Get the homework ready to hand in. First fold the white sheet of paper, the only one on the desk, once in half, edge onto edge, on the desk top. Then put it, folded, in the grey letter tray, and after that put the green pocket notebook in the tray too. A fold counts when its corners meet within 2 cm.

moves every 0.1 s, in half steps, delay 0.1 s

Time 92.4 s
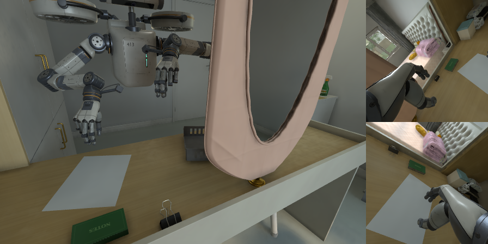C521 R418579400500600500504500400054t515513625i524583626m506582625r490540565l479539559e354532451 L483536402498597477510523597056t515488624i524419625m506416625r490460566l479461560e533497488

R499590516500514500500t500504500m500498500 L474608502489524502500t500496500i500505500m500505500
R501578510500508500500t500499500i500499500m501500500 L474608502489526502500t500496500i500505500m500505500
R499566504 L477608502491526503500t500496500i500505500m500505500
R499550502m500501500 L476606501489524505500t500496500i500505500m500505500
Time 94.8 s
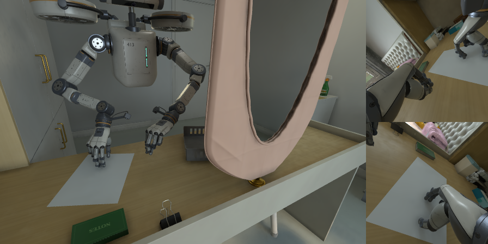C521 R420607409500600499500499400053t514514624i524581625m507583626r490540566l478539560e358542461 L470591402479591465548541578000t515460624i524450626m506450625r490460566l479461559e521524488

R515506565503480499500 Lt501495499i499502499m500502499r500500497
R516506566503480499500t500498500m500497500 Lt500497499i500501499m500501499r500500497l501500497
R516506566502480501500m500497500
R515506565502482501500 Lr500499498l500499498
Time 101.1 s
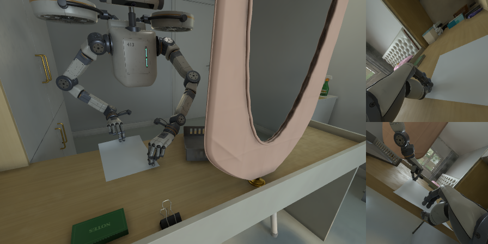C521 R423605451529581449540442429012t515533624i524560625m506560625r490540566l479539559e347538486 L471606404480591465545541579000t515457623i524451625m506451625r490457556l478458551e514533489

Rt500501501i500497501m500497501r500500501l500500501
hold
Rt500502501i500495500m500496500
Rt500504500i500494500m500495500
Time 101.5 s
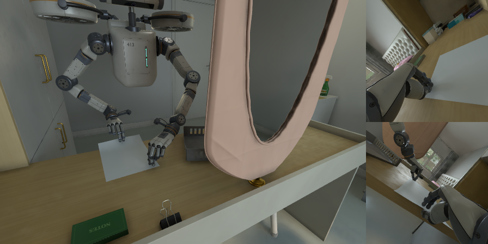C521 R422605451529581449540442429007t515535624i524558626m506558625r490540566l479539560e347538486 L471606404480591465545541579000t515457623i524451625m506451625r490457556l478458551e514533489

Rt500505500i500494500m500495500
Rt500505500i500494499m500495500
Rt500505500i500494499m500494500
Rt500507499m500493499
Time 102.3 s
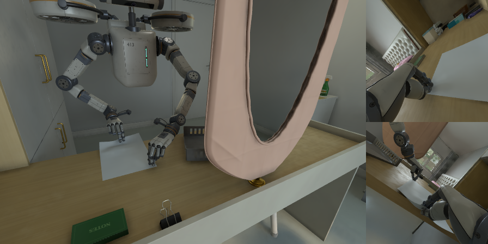C521 R422605451529581449540442429000t515538626i525550626m506552627r490540565l479539559e347538486 L471606404480591465545541579000t515457623i524450626m506451625r490457556l478458551e514533489

Rr500500497l501501497 Lt501493497i499505497m500504497
Rr500500497 Lt501492496i499506497r499500500l500500501
Rr500500497l500500498 Lt501492497r500499498l500499499
Rr500500497l500500498 Lt501496499i499503499m499502499l500499498
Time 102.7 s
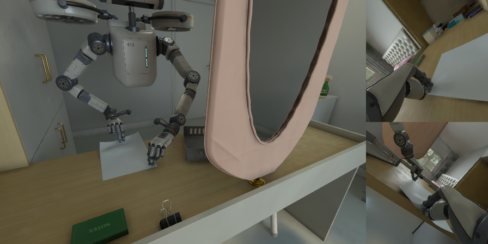C521 R422605451529581449540442429000t516538626i525550626m506552627r490540562l479540556e347538486 L471606404480591465545541579000t515457623i524450625m506450625r490458558l479459553e514533489

Rl500500498 Lt501500500i500501500m499500500l500500499
R502494497503500502500r500501497l500501498 L500504500t501499499m500501499r500501502l501501501
R504482491508502506500l500501498 L500508500t501494497i499504498m500504498
R507468483514502507500 Lt501493497i498505498r499500500
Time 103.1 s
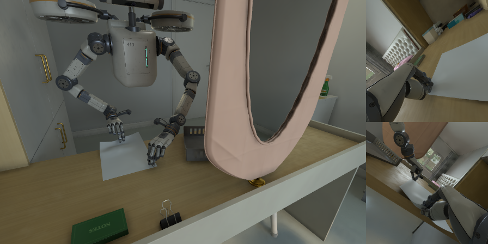C521 R423604451528582450540443428000t516538626i525550626m506552627r491540558l479540553e346537486 L471607404480591465545541579000t515457623i525449626m505450625r490458557l478459552e514533489

R509454475519502510500r499501499l500501499 Ll500499499
R513448470524502514500 Li498508497m500505498r500499498
R517452468526500515500r499502499e490486460 Lt501494498i498508497
R520456463527500513500 Lm500505498r500499499
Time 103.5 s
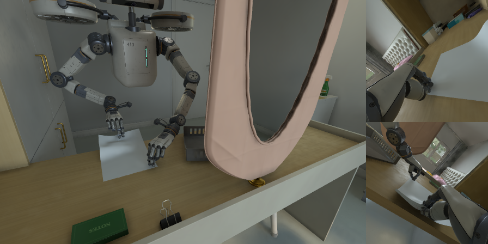C521 R424596447520590462542457420000t516538626i525550626m506552627r490541557l478541551e342533482 L471607404480591465545541579000t515456622i524450625m505450625r490458557l478459552e513533489

R519458460529500514500 Lt501493499i497507498m500505498l500500499
R521460461531500515500
R521462461529500517500 Lt501493498
R516470472523498513500
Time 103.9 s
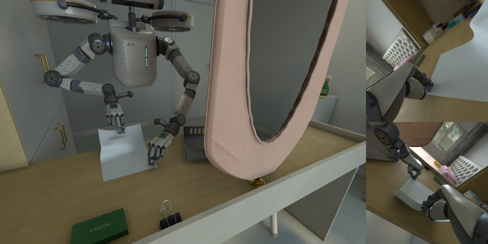C521 R428586439510598482546480413000t516538626i525550626m506552627r490543556l478542551e344533471 L471607404480591465545541579000t515455623i524451625m506451625r490457556l478458551e513533489

R509486489 Lm500506497
R501498498
hold
hold
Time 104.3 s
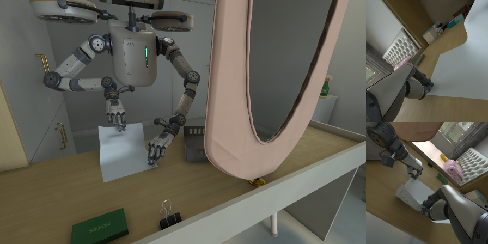C521 R430582436504600492547491412000t516538626i525550626m506552627r490543556l478542551e348535465 L471607404480591465545541579000t515455623i524451625m506451625r490457556l478458551e513533489

hold
hold
R508500484508500506500
R517500463518500509500
R528500444524498514500
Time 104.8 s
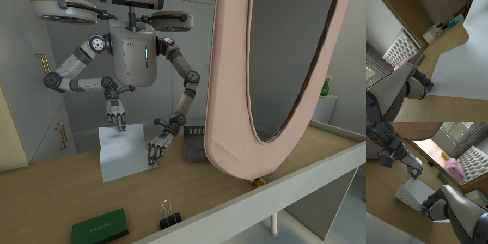C521 R431582434502600496547496412000t516538626i525550626m506552627r490543556l478542551e349535463 L471607404480591465545541579000t515456623i524451625m506451625r490457556l478458551e513533489

R534500434529498517500
R536502431532498517500
R538508429532498517500
R536520431532498517500
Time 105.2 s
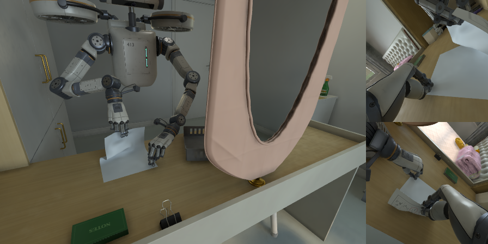C521 R438583420489598519547522415000t516538626i525550626m506552627r490543556l478542551e364540451 L471607404480591465545541579000t515456623i524451625m506451625r490457556l478458551e513533489

R535530432529500517500
R536540435528500516500
R531546442524500514500
R526546450518500512500
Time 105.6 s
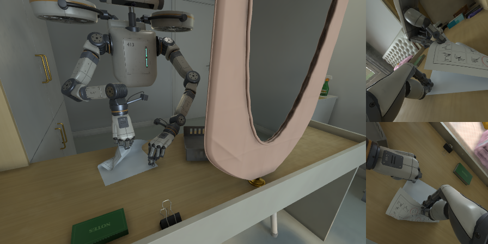C521 R446589407477588541543547423000t516538626i525550626m506552627r490543556l478542551e384540439 L471607404480591465545541579000t515456623i524451625m506451625r490457556l478458551e513533489

R520542458512500508500
R518538462508502506500
R516538465507502504500
R514536468504500505500
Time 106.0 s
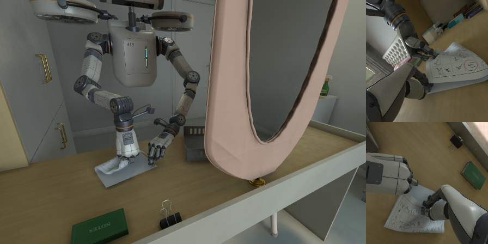C521 R451597398472582551540558429000t516538626i525550626m506552627r490543556l478542551e401535434 L471607404480591465545541579000t515456623i524451625m506451625r490457556l478458551e513533489

R513532470502500504500
R508524477502502501500
hold
hold
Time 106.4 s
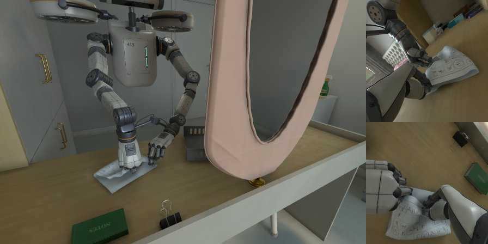C521 R453603394471579553539561431000t515538626i525550626m506551626r490543556l478542551e415529433 L471607404480591465545541579000t515455623i524451625m506451625r490457556l478458551e513533489

R498504499
hold
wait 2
R498494503500498500500
R496484507
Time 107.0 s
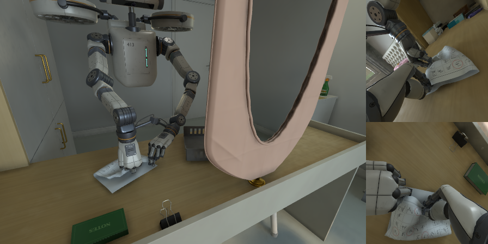C521 R453603393471580553539560430000t515538626i525550626m506551626r490543556l478542551e416528433 L471607404480591465545541579000t515455623i524451625m506451625r490457556l478458551e513533489

R492472512498496499500
R493464514497496498500
R491460518495496497500
R488458521495496497500
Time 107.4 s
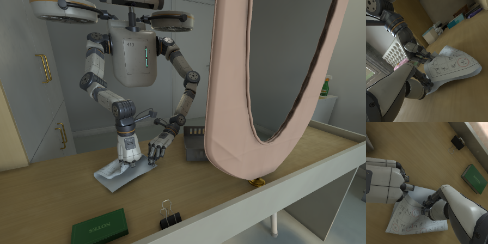C521 R452597395470581550541559430000t515538626i525550626m506552627r490543556l478542551e407532433 L471607404480591465545541579000t515455623i524451625m506451625r490457556l478458551e513533489

R484458528493496496500e440510503
R482460531492496494500
R482460534491496492500
R482460534489496491500
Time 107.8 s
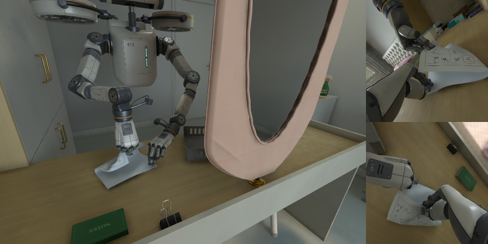C521 R449589400471585545545553428000t515538626i525549626m506552627r490543556l478542551e394535434 L471607404480591465545541579000t515455623i524451625m506451625r490457556l478458551e513533489

R477462538487498491500
R476466539485498490500
R475470541484498487500
R475474546483500486500
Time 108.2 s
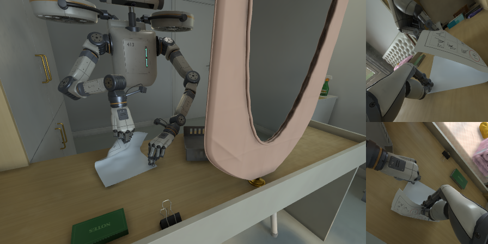C521 R444580409477592533550540424000t515538626i525549625m506552627r490543556l478542551e381537438 L471607404480591465545541579000t515455623i524451625m506451625r490457556l478458551e513533489

R475476546480500487500
R475476541482500488500
R486486524491500492500
R496496509
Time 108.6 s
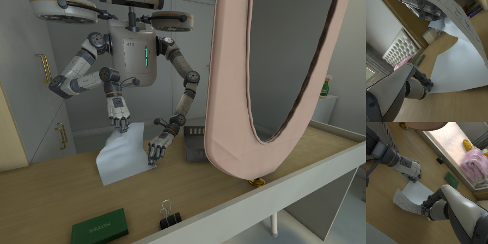C521 R439575417486597520554525419000t515538626i525549625m506552626r490543556l478542551e367537444 L471607404480591465545541579000t515455623i524451625m506451625r490457556l478458551e513533489

hold
hold
hold
hold
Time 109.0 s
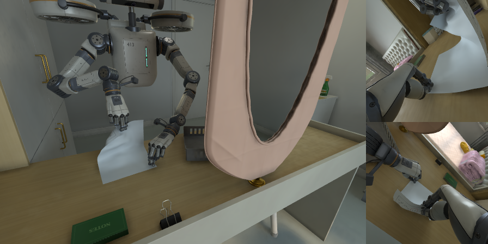C521 R438574419489598518554521419000t515538626i525549625m506552626r490543556l478542551e366537445 L471607404480591465545541579000t515455623i524451625m506451625r490457556l478458551e513533489

hold
R494506513493500496500
R486512529487502491500
R475518546479504488500
R471522555474506485500
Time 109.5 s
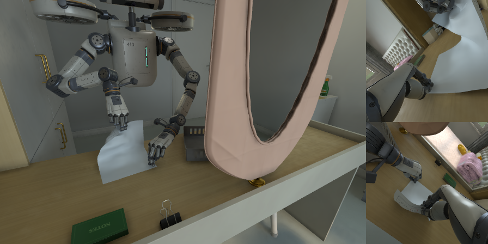C521 R437575422492599513554516417000t515538626i525549625m506552626r490543556l478542551e362537448 L471607404480591465545541579000t515455623i524451625m506451625r490457556l478458551e513533489

R472524556473506482500
R475528556472504481500
R476534551472504481500
R476538547471504483500
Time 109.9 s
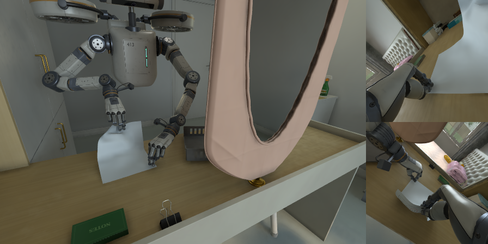C521 R431580433504600493552491415000t515538626i525549625m506552626r490543556l478542551e348534463 L471607404480591465545541579000t515455623i524451625m506451625r490457556l478458551e513533489

R478544543471504483500e475492570
R481546540472504484500e489498564
R482548534473502487500
R485546531474502488500
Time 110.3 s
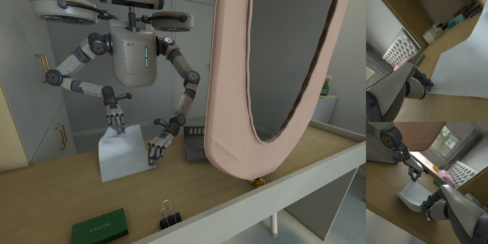C521 R427589442517594471546467418000t515538626i525549625m506551626r490543556l478542551e342532479 L471607404480591465545541579000t515455623i524451625m506451625r490457556l478458551e513533489

R487544527477502487500
R491542521481502490500
R492542516482500491500
R493536514483500489500
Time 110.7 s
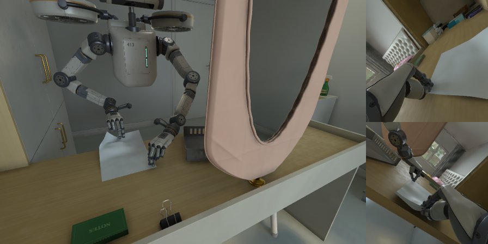C521 R424599448524586456542449424000t515538626i525549625m506551626r490543556l478542551e344535489 L471607404480591465545541579000t515455623i524451625m506451625r490457556l478458551e513533489

R496522509490500493500
hold
hold
hold
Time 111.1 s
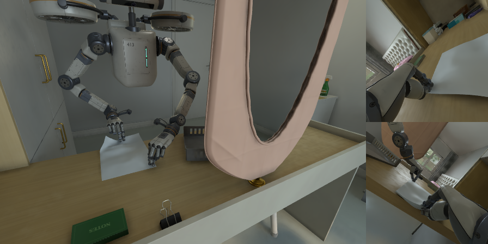C521 R423604450528581449539442429000t515538626i525549625m506551626r490543556l478542551e347537490 L471607404480591465545541579000t515455623i524451625m506451625r490457556l478458551e513533489

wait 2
Rt500511497i499502501m499491494
Rt499491501i500521504m498485481r500500501
Rt499467501i498542503m499485463r500499502l500500501
Rt500457499i492549498m500495456r500499505l501498505
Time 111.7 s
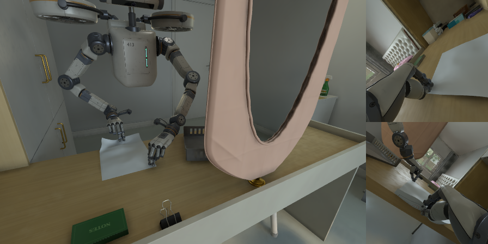C521 R423604450528581449539442429002t515533627i524559628m505542615r490542557l478542551e347537490 L471607404480591465545541579000t515455623i524451625m506451625r490457556l478458551e513533489

Rt501468498i493532497m502505471r500498508l501498507
Rt501478496i495519495
Ri497509497m501502497r500501503l500499504
Rm500502497r500500502l500500502
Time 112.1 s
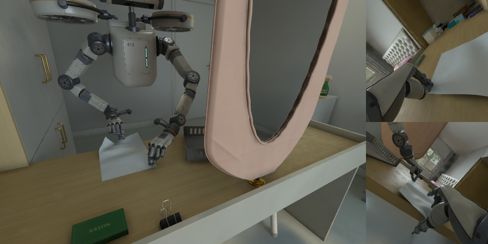C521 R423604450528581449539442429065t516492624i517602625m506542577r490540564l479539558e347537490 L471607404480591465545541579000t515455623i524451625m506451625r490457556l478458551e513533489

Rl500500501 Li498505498m499504498
Li498504498
R496500499t499510501i499494502
R481500497502500501500t499516501i499488502
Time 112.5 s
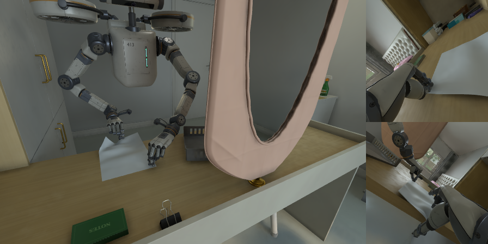C521 R423604450528581449539442429071t516489623i515606624m506544574r490540566l478539560e347537490 L471607404480591465545541579000t515455622i524450626m505451625r490457556l478458551e513533489

R461498493503500502500i500488501 Lt501495497i499505498m500503498
R442498490508500503500t500511500i500489500 Li499505498
R430498490509500504500i500490500 Li499504498
R433502499508500506500t500507500i500489500 Lt501495498i498507498m500505498
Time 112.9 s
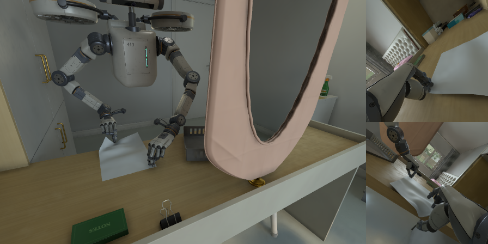C521 R413604448527584453540445427046t515506624i515590626m506544574r490540566l478539560e342532487 L471607404480591465545541579000t515455622i525450625m505450625r490457556l478458551e513533489

R445506507507500504500t500506500i500496500
R450512510507500504500i500496500
R455516511507500504500 Lt501494499
R466520508507502504500t501506499i501492499m500500498r500500498l501500498 Li497506498
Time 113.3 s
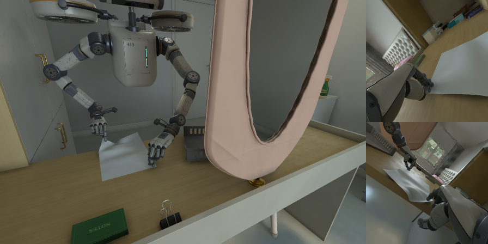C521 R401605450524587457542451424035t515513624i515582626m506544574r490540566l478539560e336524483 L471607404480591465545541579000t515455622i525451625m506451625r490457556l478458551e513533489

R474526507507502504500t500501500i500498500m500499500r501500500l501500500 L502506501t501493498i497507497m500505497
R484530502505500503500t500499500i500501500m500500501r500500501
R494528498503500502500l500500501
R499528497503500502500 Lt501494498
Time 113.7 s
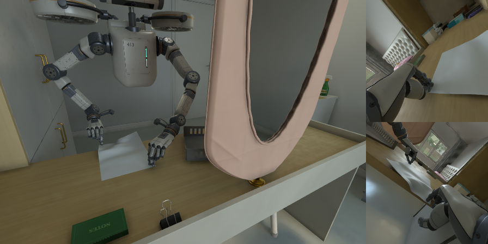C521 R396611451522589461543455422032t515514624i515579626m506543574r490540566l479539559e336524482 L471607404480591465545541579000t515455622i525451625m506451625r490457556l478458551e513533489

R502526494503500502500
R502516497
hold
hold
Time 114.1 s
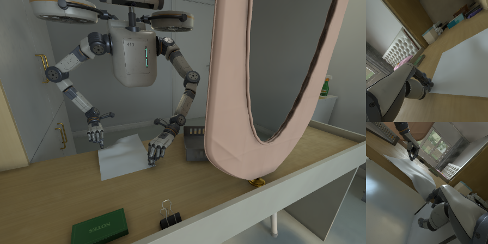C521 R396615451521590462544457421034t515513624i515580625m506544575r490540566l479539560e338527483 L471607404480591465545541579000t515455622i525451625m506451625r490457556l478458551e513533489

hold
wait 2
R500498500
R501486498
R505472496
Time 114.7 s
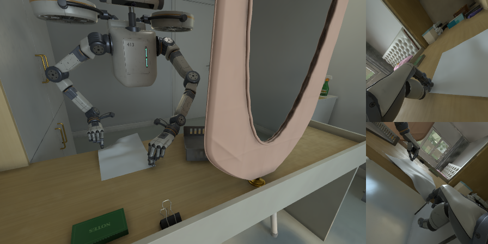C521 R396615451521590462544457421034t515513624i515580625m506544575r490540566l479539560e338527483 L471607404480591465545541579000t515455622i525451625m506451625r490457556l478458551e513533489

R514458493
R529448493502500501500
R553450497508500503500
R573460505511500505500
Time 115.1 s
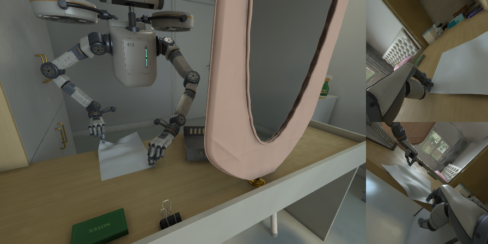C521 R401605450520591464544458420034t515513624i515580625m506544575r490540566l479539560e335522481 L471607404480591465545541579000t515455622i525451625m506451625r490457556l478458551e513533489

R588470513513500506500
R590480516513498506500
R559488513507498504500
hold
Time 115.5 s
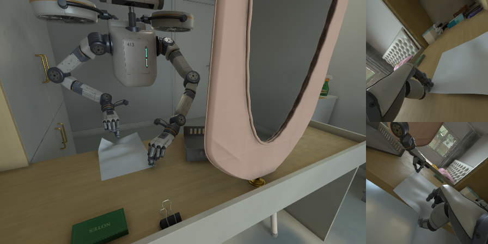C521 R419599453516595472546468417034t515513624i515580625m506544575r490540566l479539560e339528485 L471607404480591465545541579000t516455622i525451625m506451625r490457556l478458551e513533489

hold
hold
hold
hold
R498502499
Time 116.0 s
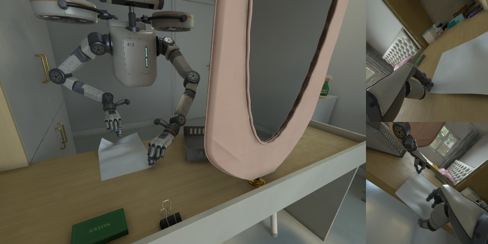C521 R419599453516595472546468417034t515513624i515580625m506544575r490540566l479539560e340530486 L471607404480591465545541579000t515455622i525451625m506451625r490457556l478458551e513533489

hold
R499502497
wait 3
R499510502493500496500t500503500i500498500e504506501 L500496500
R499520502486502493500t500507500i500493500m500500498r500500498l500500499 L498486499500502500500
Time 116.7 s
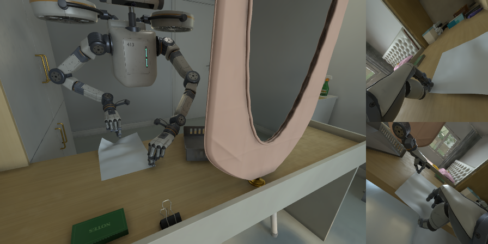C521 R419599453516595472546468417034t515513624i515580625m506544575r490540566l479539560e340530486 L471607404480591465545541579000t516455622i525451625m506451625r490457556l478458551e513533489

R499530504477504487500t500502500i500498500m500500499r500500499l501500500 L490478493500508500500
R500536507472502484500t500506499i500494499m500500499r500500499l500500499 L478478493500518500500
R502534504474500485500t500504500i500494500m500500501r500500501l500500501 L467486488500526500500
R504526498479502488500i500495500 L467498485500528500500t500496499i498503499m500503499r500499499l500499499
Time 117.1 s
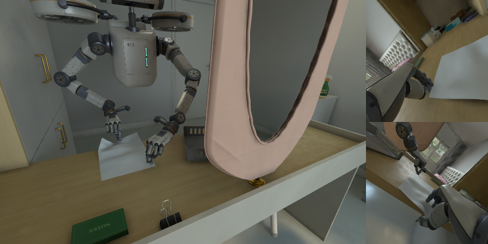C521 R419605453523587457541451423027t515518624i515576625m506544573r490540565l479539559e344534490 L469603403477591466551541576000t515455623i525451625m506451625r490457556l478458551e514529485

R507510493489502495500t500503500i500497500 L473510487500522500500t500501500i499500499m500500499r500501500l500500501
R508498488497500498500t500501500i500498500 L481516492500516500500m499500500r500501502l501501502
R506492487t500506499i501493499m500500498r500500498l500500498 L491520496i499501499r500502503l501501503
R505492489t499509500i500490500m500500501r501500500l501500500 L498522499r500501503l501501503
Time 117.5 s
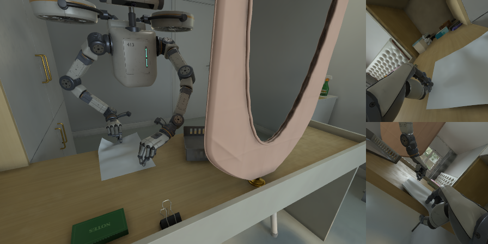C521 R421608452527581448538442428020t515522624i515570625m506544574r490540566l478539560e348538491 L463605401472591470563541566000t515456623i524449625m506450625r490457557l478459551e505526476

R506492492t500501500i500498500m500500501r500500501 L499514502t501501500
R503490492t500505499i500495499m500500499r500500499l500500499 Lm500501499r500500501
R503490492t500503500i500497500m499500500r499500500l499500500 Lt501498499i499504499m500503498r500500501
R504492493t500502501m500500501l500500501 Lt501495498i499506498m500504497r500500499l500500499
